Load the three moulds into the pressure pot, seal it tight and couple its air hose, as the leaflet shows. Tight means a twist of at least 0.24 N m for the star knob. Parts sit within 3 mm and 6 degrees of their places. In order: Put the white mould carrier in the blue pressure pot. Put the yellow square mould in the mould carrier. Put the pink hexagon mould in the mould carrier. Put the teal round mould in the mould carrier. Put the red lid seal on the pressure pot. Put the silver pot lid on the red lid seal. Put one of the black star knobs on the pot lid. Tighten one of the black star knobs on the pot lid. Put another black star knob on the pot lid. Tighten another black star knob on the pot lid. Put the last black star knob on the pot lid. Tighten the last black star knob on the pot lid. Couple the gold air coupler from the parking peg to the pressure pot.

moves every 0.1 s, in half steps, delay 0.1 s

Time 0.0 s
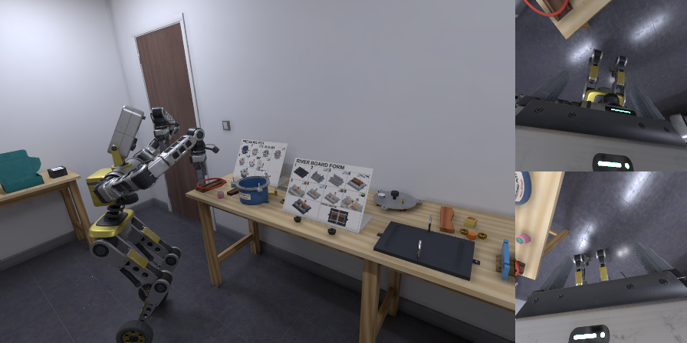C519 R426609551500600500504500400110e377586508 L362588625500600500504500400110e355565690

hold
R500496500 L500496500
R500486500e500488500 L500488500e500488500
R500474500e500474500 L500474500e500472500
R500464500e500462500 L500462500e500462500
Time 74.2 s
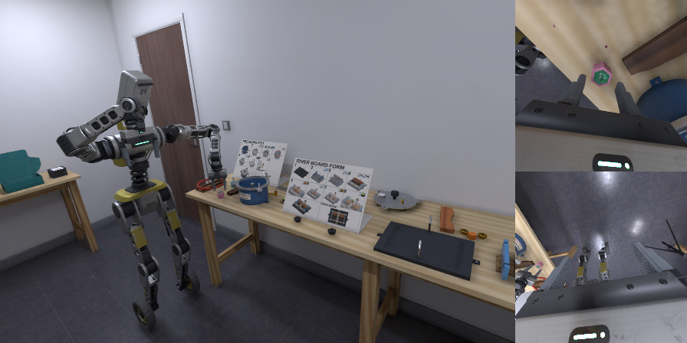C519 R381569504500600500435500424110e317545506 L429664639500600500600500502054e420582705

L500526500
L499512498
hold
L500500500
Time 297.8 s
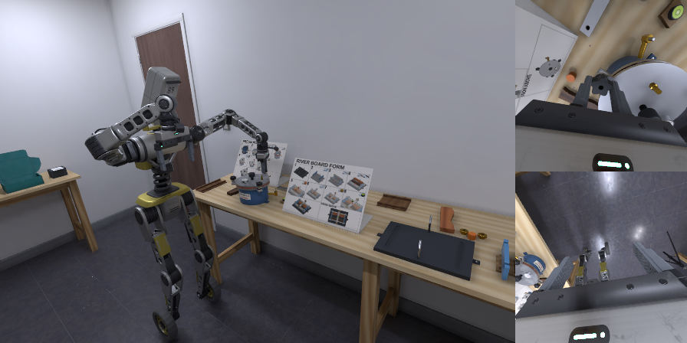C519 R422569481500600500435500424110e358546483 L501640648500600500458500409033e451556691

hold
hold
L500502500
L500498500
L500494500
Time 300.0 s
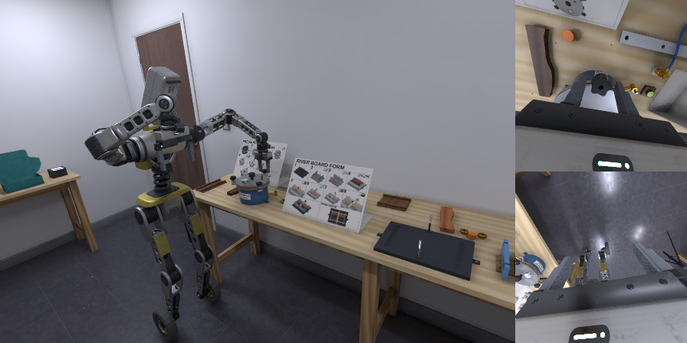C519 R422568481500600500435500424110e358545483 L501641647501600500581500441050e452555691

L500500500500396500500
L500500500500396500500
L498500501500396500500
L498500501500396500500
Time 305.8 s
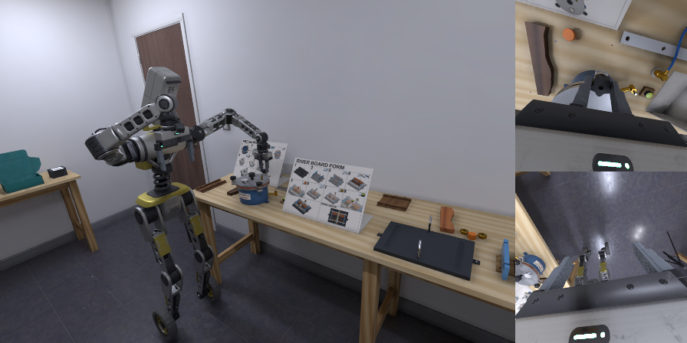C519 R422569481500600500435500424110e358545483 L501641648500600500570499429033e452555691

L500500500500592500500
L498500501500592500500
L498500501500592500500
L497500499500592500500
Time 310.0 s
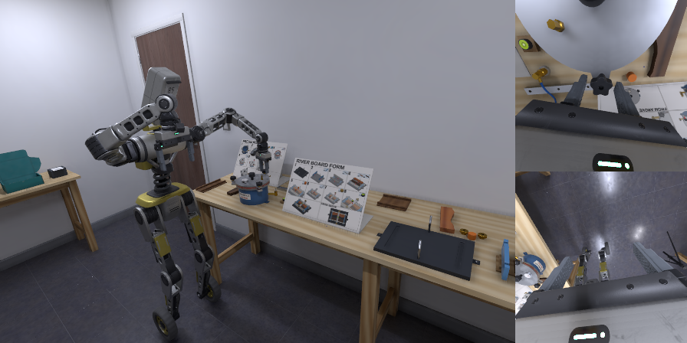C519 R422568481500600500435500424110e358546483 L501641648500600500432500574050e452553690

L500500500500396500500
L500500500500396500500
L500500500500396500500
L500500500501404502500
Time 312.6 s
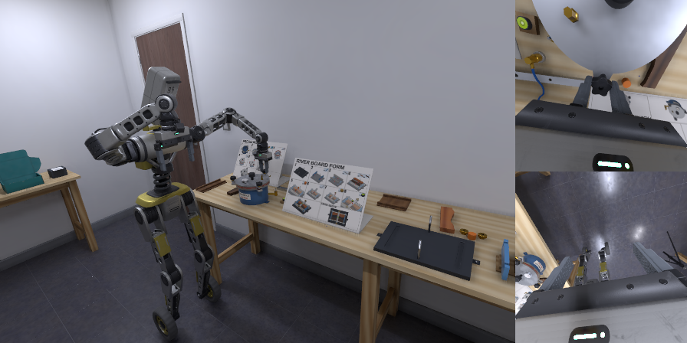C519 R422569481500600500435500424110e358545483 L501641648500600500443500582033e452554690

L500502500500594500500
L500502500500594500500
L500502500500592500500
L502502499500592500500
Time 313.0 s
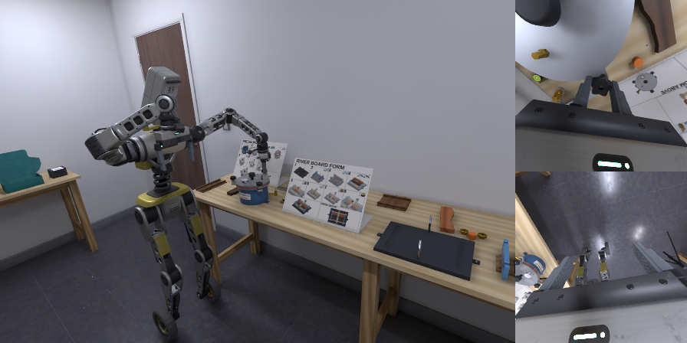C519 R422569481500600500435500424110e358545483 L501641648500600500509500600033e452554690

L502500499500592500500
L502500499500592500500
L500500500500592500500
L499500498500592500500
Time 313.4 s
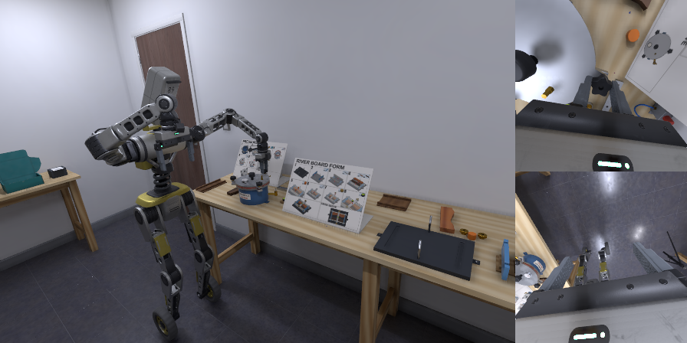C519 R422569481500600500435500424110e358545483 L501641648500600500571500571033e452555690

L499500498500594500500
L501500497500594500500
L499500498500592500500
L499500498500592500500
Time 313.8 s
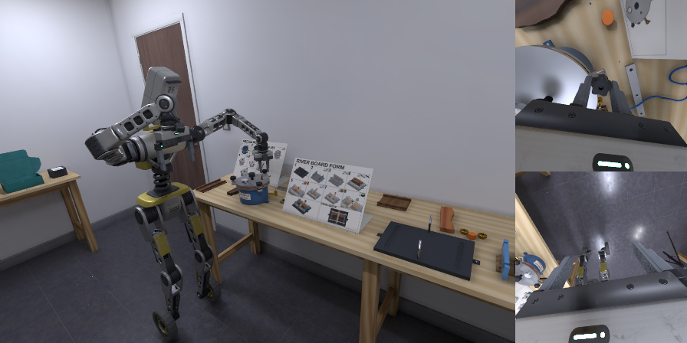C519 R422568481500600500435500424110e358545483 L501641648500600500600500509033e452555690

L499500498500592500500
L499500498500592500500
L499500498500592500500
L499500498500592500500
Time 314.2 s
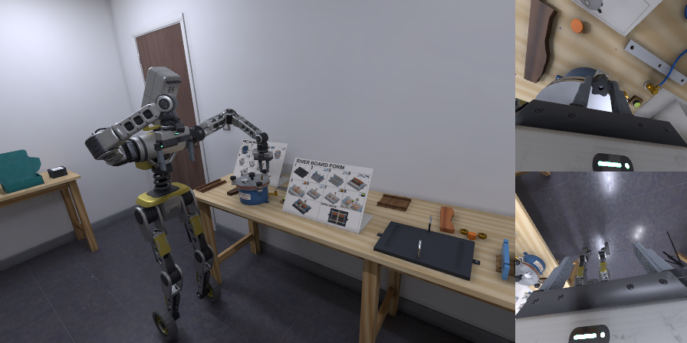C519 R422569481500600500435500424110e358545483 L501641648500600500582500443033e452555690

L499502498500594500500
L499502498500594500500
L499502498500592500500
L499500498500592500500
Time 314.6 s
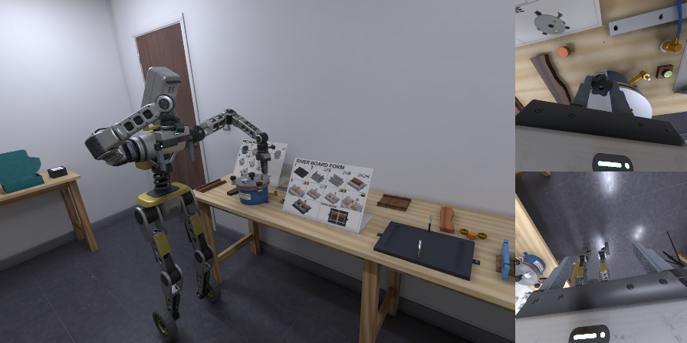C519 R422569481500600500435500424110e358545483 L501641648500600500526500403033e452556690

L499500498498592501500
L499500498498590501500
L499500498500576500500
L500502500500558500500
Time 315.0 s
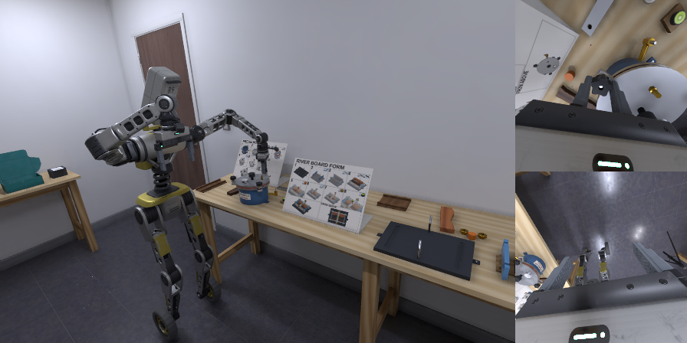C519 R422569481500600500435500424110e358545483 L501641648500600500468500405033e452556691

L500502500498534501500
hold
hold
hold
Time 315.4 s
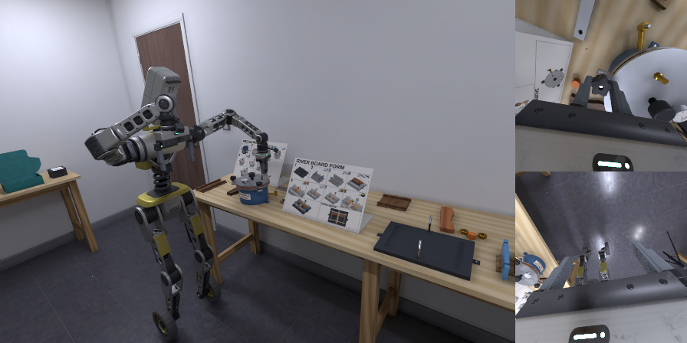C519 R422569481500600500435500424110e358545483 L501641648500600500449500414033e452556691

L500500500500500500517
L499500498
Le499508503
hold
hold
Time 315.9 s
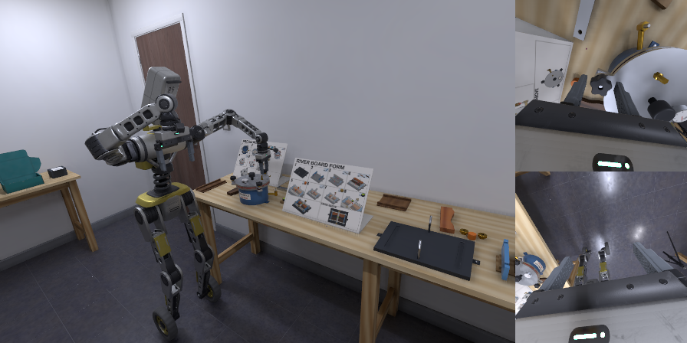C519 R422568481500600500435500424110e358545483 L501641647500600500449500414050e452557691

hold
L500500500498484501500
L500500500498454501500
L501500502500426500500
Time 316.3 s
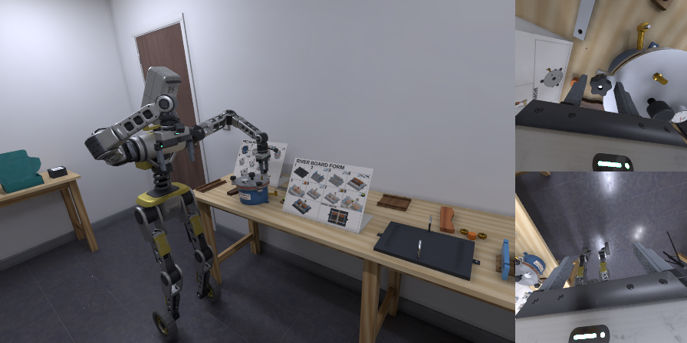C519 R422569481500600500435500424110e358545483 L501641647500600499457499410050e452557691

L500500500502408499500
L500500500500400500500
L500498500500398500500
L501498502500396500500
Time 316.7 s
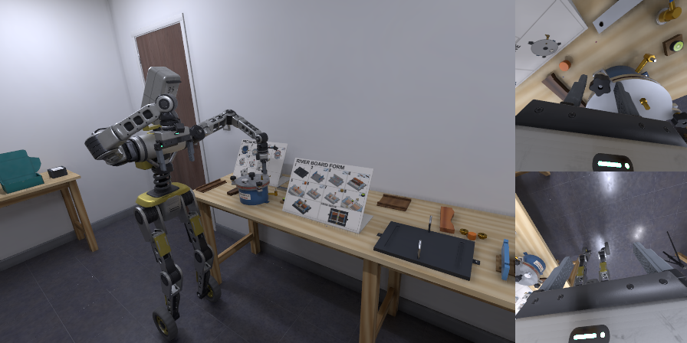C519 R422569481500600500435500424110e358545483 L501641647500600500525500403050e452556691

L500500500500396500500
L500500500500396500500
L500500500500396500500
L500500500500396500500
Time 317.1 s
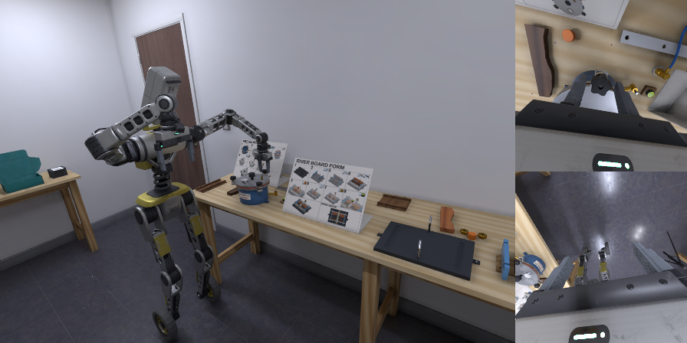C519 R422569481500600500435500424110e358545483 L501641647500600500586500449050e452556691

L500502500500396500500
L500502500500396500500
L500500500500396500500
L500500500500396500500
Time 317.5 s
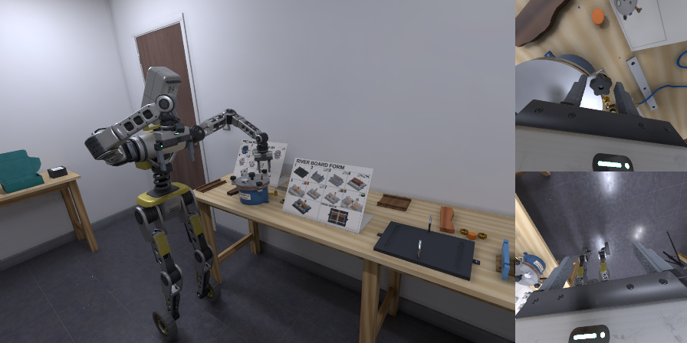C519 R422569481500600500435500424110e358545483 L501641647500600500597500525050e452555690

L500500500500396500500
L500500500500396500500
L500500500500396500500
L500500500502396499500
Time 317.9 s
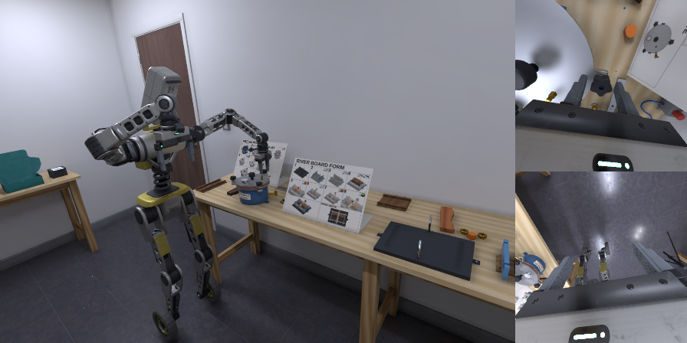C519 R422569481500600500435500424110e358545483 L501641648500600500559500581050e452555690

L500500500502396499500
L500500500500396500500e498502501
L500500500500396500500
L500500500500398500500
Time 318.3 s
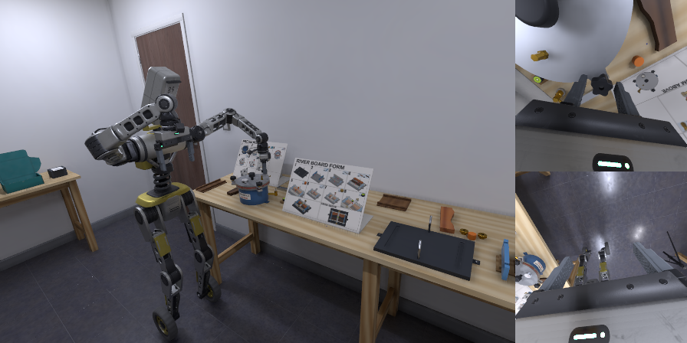C519 R422569481500600500435500424110e358545483 L501641648500600500484500599050e452555690

L500500500500398500500
L500500500500396500500
L500500500500396500500
L500500500500396500500
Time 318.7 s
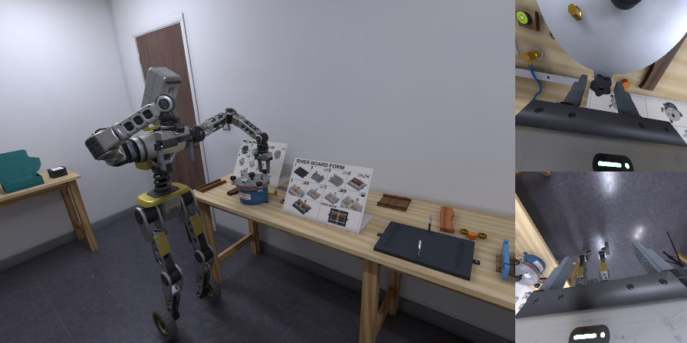C519 R422568481500600500435500424110e358546483 L501641648500600500414500551050e452554689

L500500500500396500500
L500500500500402500500
L500498500500416500500
L500498500500442500500
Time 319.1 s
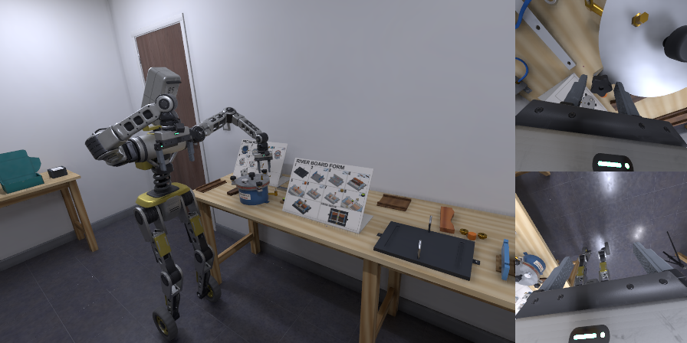C519 R422569481500600500435500424110e358546483 L501641648500600500402500479050e452553689

L498500501500472500500
hold
hold
hold
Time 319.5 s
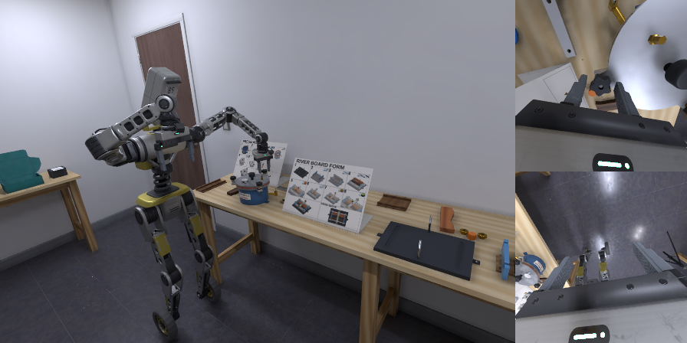C519 R422569481500600500435500424110e358546483 L501641648500600500408500460050e452552689

L500500500500502500460
L500500500500502500460
L500500500500500500461
hold
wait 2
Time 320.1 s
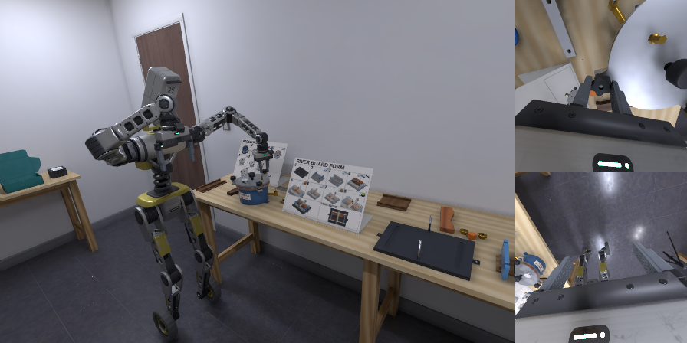C519 R422569481500600500435500424110e358546483 L501641648500600500408500461033e452552689

L500500500500512500500
L500500500500534500500
L499500498500558500500
L499500498500578500500
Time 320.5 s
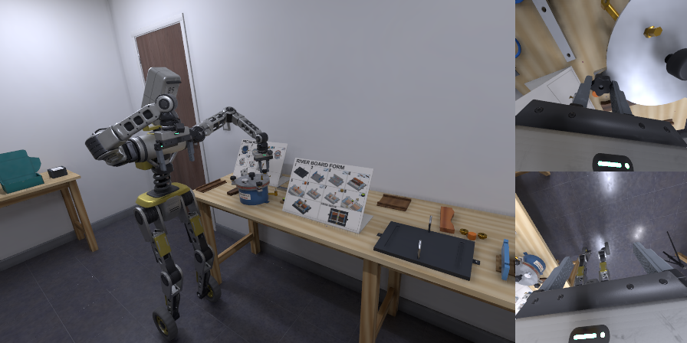C519 R422569481500600500435500424110e358546483 L501641648500600500401500484033e452552689

L499500498500590500500
L499502498500592500500
L499502498500592500500
L499502498500592500500
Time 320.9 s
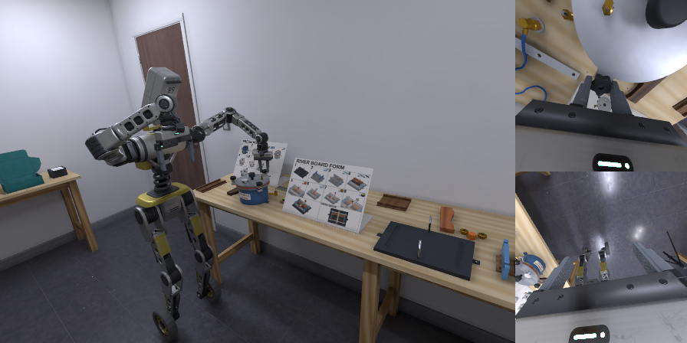C519 R422568481500600500435500424110e358546483 L501641648500600500413500550033e452553689

L499502498500594500500
L499502498500594500500
L499502498500592500500
L497502499500592500500
